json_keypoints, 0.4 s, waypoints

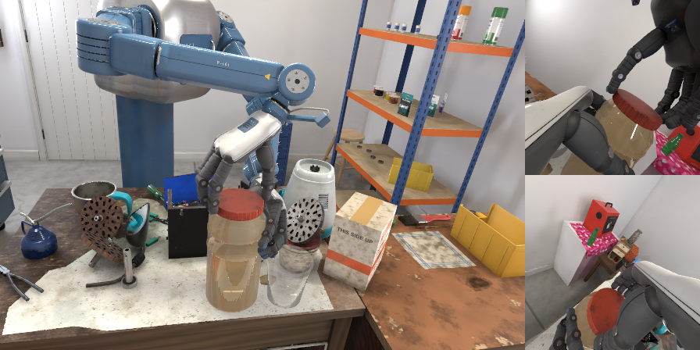R 783 -517 1046, 0 -1 -100, -44 -90 1, 112, tips 19 -1 177, 29 133 178, 5 132 178, -18 129 173, -39 132 153. L 781 -505 947, -5 -94 -35, -99 10 -13, 133, tips 21 13 176, 30 -145 178, 6 -138 179, -18 -134 172, -39 -135 152. Camera 1169 -1088 1436, -46 78 -43, 83 54 10
{"right": {"points": [783.3, -516.0, 1166.0, 812.3, -457.8, 1045.5, 753.9, -576.1, 1046.5], "thumb": [19.1, -0.6, 176.6], "index": [28.8, 133.3, 178.2], "middle": [4.7, 132.1, 177.7], "ring": [-17.6, 128.9, 172.7], "little": [-38.8, 131.9, 153.1]}, "left": {"points": [786.9, -392.3, 989.5, 706.0, -497.0, 937.4, 856.6, -512.1, 957.5], "thumb": [21.1, 12.6, 175.8], "index": [30.1, -145.3, 177.6], "middle": [5.9, -137.6, 178.6], "ring": [-17.6, -134.2, 172.4], "little": [-39.4, -135.3, 151.8]}}

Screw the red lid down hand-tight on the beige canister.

{"right": {"points": [784.0, -516.5, 1165.3, 816.2, -451.6, 1044.7, 751.1, -583.1, 1045.9], "thumb": [21.1, -7.4, 176.9], "index": [29.8, 140.3, 178.2], "middle": [5.7, 140.0, 177.7], "ring": [-17.6, 140.9, 172.7], "little": [-39.8, 140.9, 149.1]}, "left": {"points": [786.4, -391.8, 989.1, 713.0, -497.1, 937.2, 849.0, -510.5, 955.4], "thumb": [19.2, -20.7, 180.2], "index": [28.9, -127.1, 181.7], "middle": [5.8, -122.0, 177.9], "ring": [-17.6, -133.9, 172.4], "little": [-39.4, -135.3, 152.0]}}
